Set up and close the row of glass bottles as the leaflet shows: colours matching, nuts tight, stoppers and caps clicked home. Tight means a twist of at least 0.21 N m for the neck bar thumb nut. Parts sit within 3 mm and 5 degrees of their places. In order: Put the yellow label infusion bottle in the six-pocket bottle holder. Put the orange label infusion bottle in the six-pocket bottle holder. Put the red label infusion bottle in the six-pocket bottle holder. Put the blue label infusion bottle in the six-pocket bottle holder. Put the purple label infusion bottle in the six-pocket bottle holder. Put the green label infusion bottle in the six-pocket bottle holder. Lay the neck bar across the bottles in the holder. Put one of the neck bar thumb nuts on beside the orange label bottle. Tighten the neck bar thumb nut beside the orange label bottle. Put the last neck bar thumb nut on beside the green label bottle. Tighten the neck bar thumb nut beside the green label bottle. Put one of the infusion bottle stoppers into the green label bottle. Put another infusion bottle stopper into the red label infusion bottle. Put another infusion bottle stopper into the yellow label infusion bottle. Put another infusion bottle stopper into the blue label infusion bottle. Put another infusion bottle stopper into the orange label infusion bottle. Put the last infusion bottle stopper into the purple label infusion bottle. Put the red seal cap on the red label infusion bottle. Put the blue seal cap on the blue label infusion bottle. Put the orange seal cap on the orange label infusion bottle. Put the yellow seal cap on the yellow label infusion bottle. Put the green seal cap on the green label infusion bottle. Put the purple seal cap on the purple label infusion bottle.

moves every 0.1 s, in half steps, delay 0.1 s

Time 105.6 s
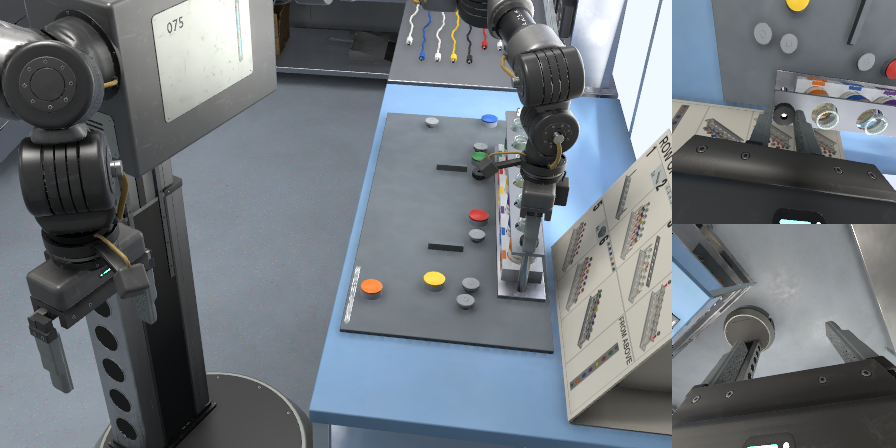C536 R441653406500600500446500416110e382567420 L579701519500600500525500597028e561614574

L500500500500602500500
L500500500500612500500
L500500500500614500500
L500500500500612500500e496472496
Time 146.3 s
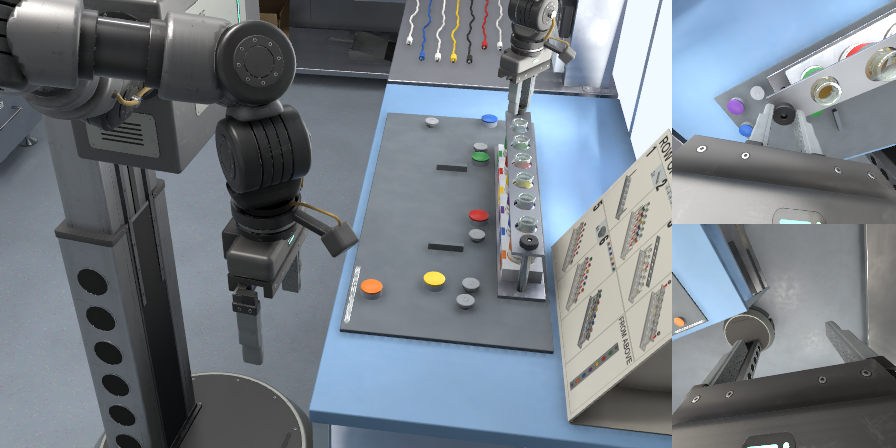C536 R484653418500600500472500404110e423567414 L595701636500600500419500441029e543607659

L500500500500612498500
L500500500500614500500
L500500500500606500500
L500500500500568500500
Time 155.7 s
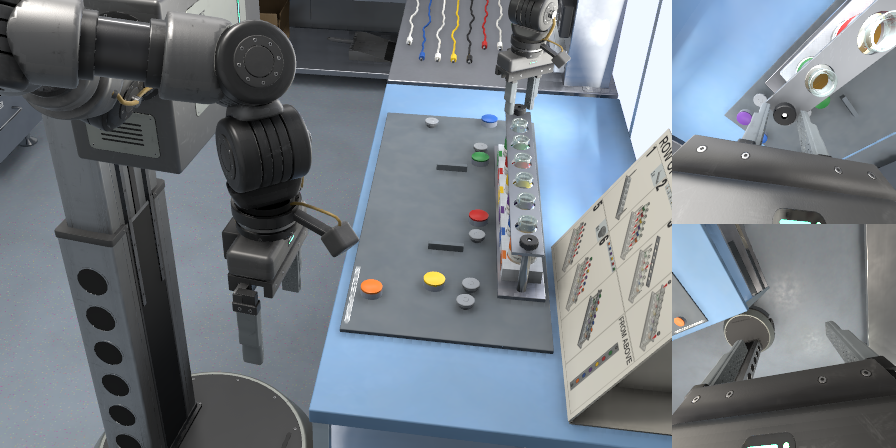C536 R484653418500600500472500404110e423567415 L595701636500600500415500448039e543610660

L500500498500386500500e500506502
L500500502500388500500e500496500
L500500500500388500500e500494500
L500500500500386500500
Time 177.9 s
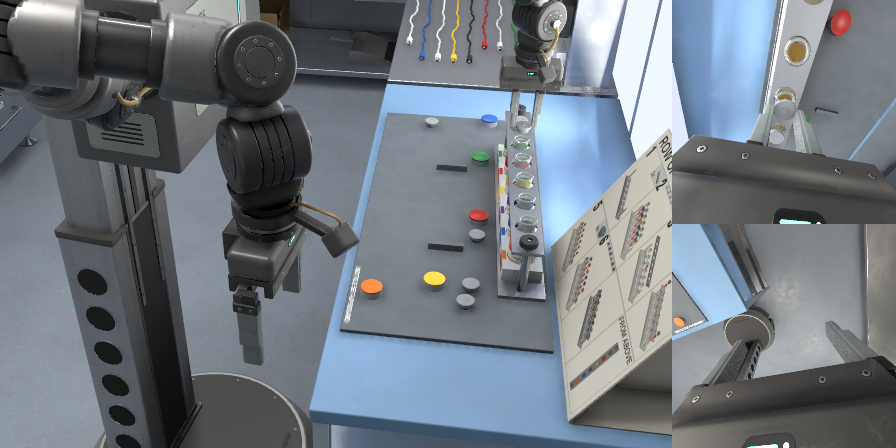C536 R484653418500600500472500404110e423567414 L591693605500600500401500514029e548602644

hold
hold
hold
L500510502
L500518502
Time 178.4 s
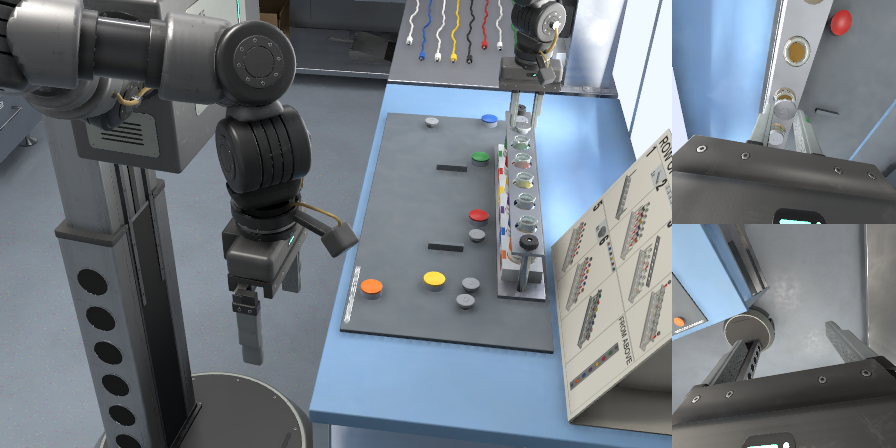C536 R484653418500600500472500404110e423567414 L591693605500600500401500514029e548602644

L498518500
L500512500
L500510500
L500508500
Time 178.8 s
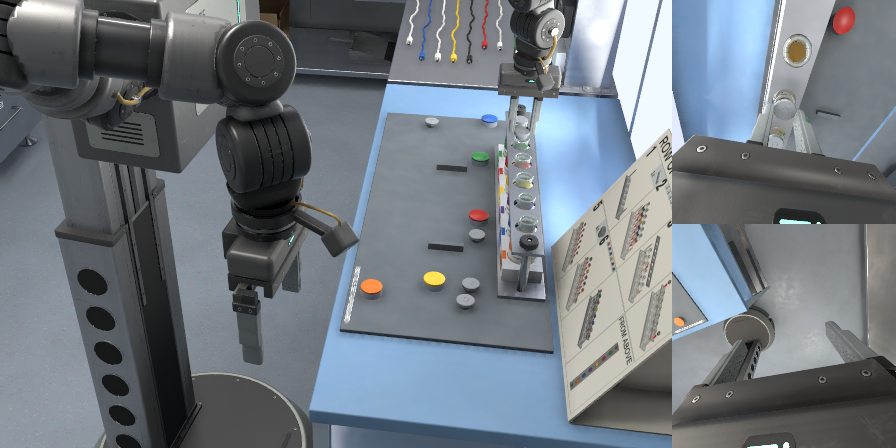C536 R484653418500600500472500404110e423567414 L591696605500600500401500514029e549604644

L500510500
L500512500
L500514500
L500514500
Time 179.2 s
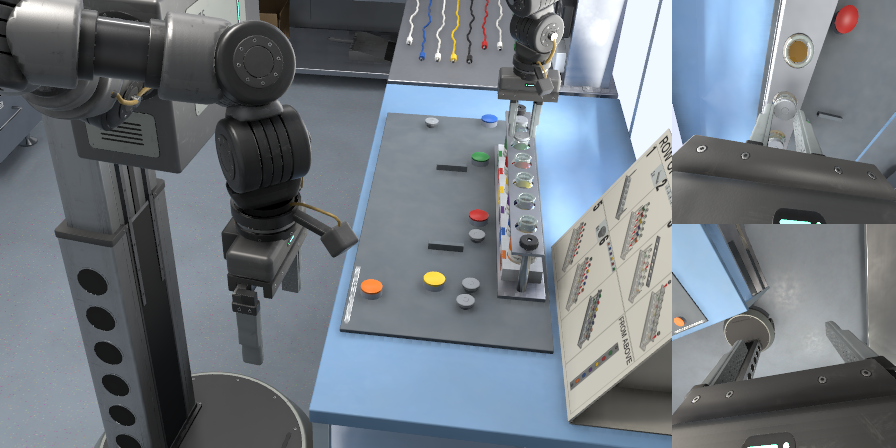C536 R483653418500600500472500404110e423567414 L591698605500600500401500514029e549606643

hold
hold
L500506502
L500500502
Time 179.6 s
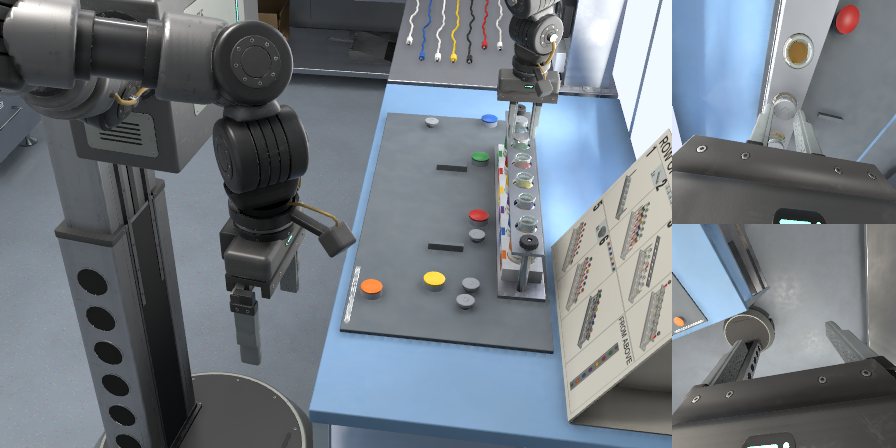C536 R483653418500600500472500404110e423567414 L591699605501600500401501514029e549606643

L500496502
L500494500
hold
hold
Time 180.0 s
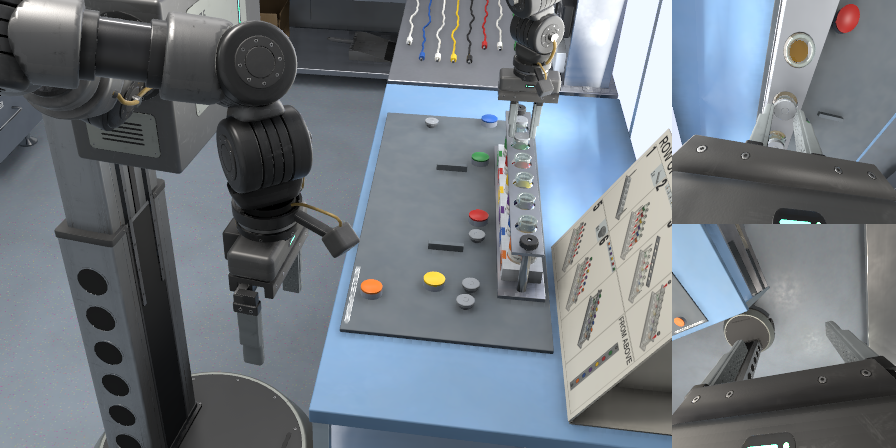C536 R484653418500600500472500404110e423567414 L591699605500600500401500514029e549606643

L498496500
hold
hold
L500504500
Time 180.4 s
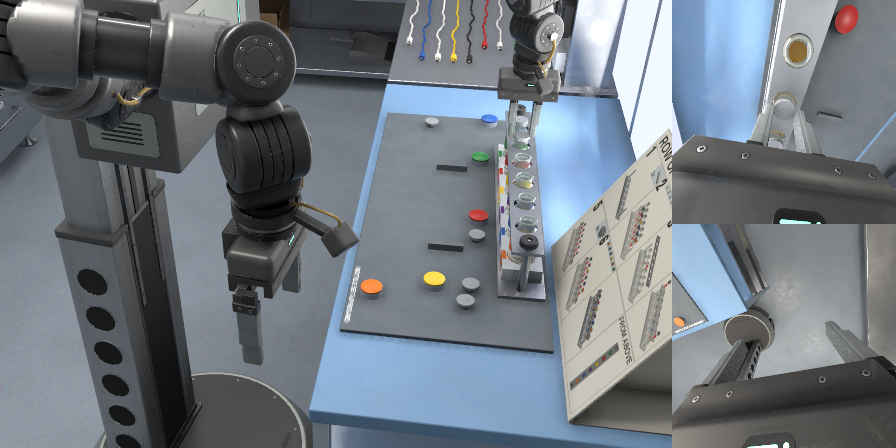C536 R484653418500600500472500404110e423567414 L590698605500600500401500514029e549606644

L500506500
L500504500
L500502500
hold
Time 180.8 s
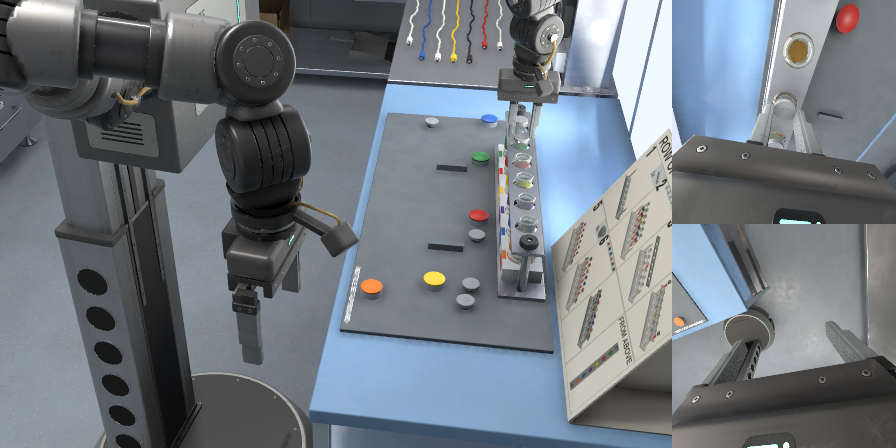C536 R483653418500600500472500404110e423567414 L591699605500600500401500514029e549606643

hold
L500502500500500500514
hold
hold
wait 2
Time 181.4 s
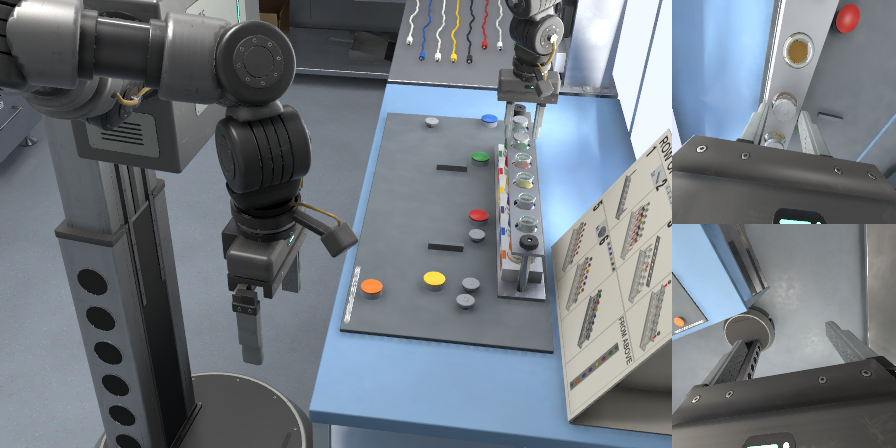C536 R483653418500600500472500404110e423567414 L591699605500600500401500514043e549606643

hold
L500492500e500488496
L500482500
L493472511
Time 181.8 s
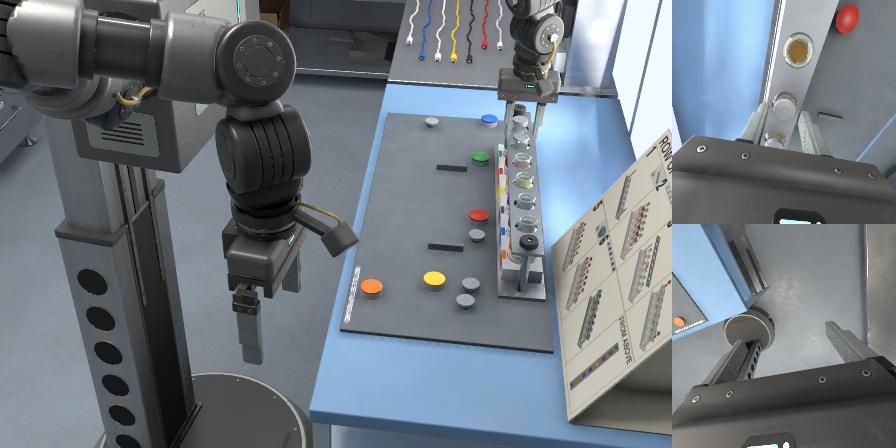C536 R484653418500600500472500404110e423567414 L591698605500600500401500514043e549605643

L480464533
L466468558
L455486580
L448506592
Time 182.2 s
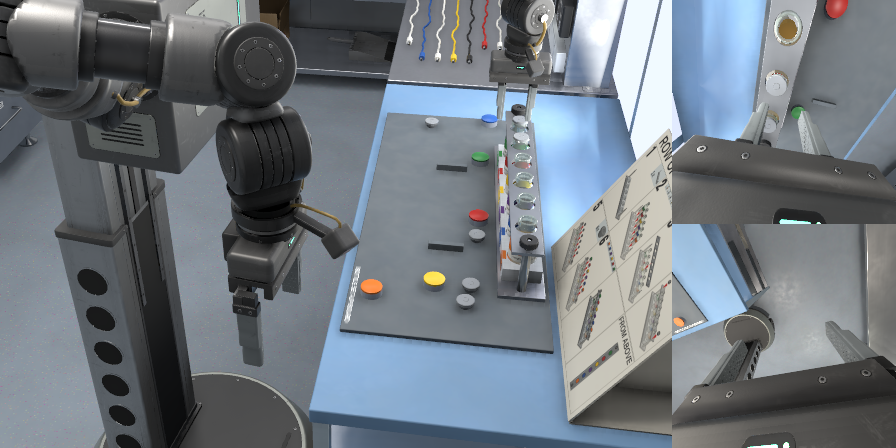C536 R484653417500600500472500404110e423567414 L586692613501600500401501514043e546601651

L446518593
L446526591
L446530589
L447534586
